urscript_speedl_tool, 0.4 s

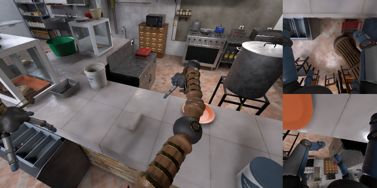R 284 614 803, -7 89 45, -64 -39 66, 48, tips 0 -34 179, 146 0 157, 0 34 179, -146 0 157. L -536 531 312, 0 100 0, 92 0 40, 195, tips 0 110 179, 146 0 158, 0 -110 179, -145 0 159. Camera 771, 0 65 76, 100 1 0

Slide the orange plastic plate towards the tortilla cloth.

speedl(in_tool([0.036, -0.256, -0.025, 0.51, 0.29, 0.04]), a=5) # right
rq_move(192) # right
set_thumb([0.000, 0.000, 0.000]) # right
set_index([0.000, 0.000, 0.000]) # right
set_middle([0.000, 0.000, 0.000]) # right
set_ring([0.000, 0.000, 0.000]) # right
speedl(in_tool([0.000, 0.000, 0.000, 0.00, 0.00, 0.00]), a=5) # left
rq_move(0) # left
set_thumb([0.000, 0.000, 0.000]) # left
set_index([0.000, 0.000, 0.000]) # left
set_middle([0.000, 0.000, 0.000]) # left
set_ring([0.000, 0.000, 0.000]) # left
